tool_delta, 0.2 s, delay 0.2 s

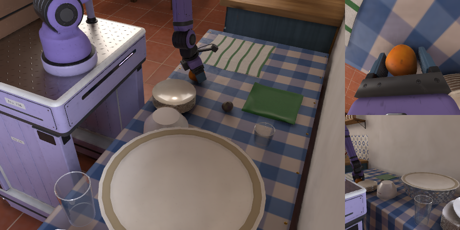R 108 788 1180, 34 93 12, 32 0 -95, 71. Camera 821, 0 65 76, 100 0 0

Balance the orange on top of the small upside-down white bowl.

R502500494500500500495
